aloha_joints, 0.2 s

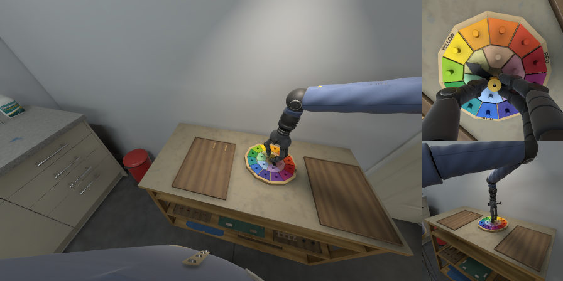R joints 104 29 -119 104 -66 6 -71, 747 -123 76, 0 0 -100, -57 -82 0, 20, tips 0 -21 177, 15 21 178, -15 22 178. Torso joints 715. Base. Camera 134 24 714, 66 25 -70, 35 -94 0
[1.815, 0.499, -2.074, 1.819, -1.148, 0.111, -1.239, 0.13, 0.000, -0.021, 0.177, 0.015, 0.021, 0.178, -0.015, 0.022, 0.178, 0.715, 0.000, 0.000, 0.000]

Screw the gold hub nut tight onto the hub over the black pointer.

[1.799, 0.508, -2.051, 1.816, -1.166, 0.103, -0.938, 0.03, 0.000, -0.014, 0.174, 0.015, 0.017, 0.176, -0.015, 0.018, 0.177, 0.715, 0.000, 0.000, 0.000]
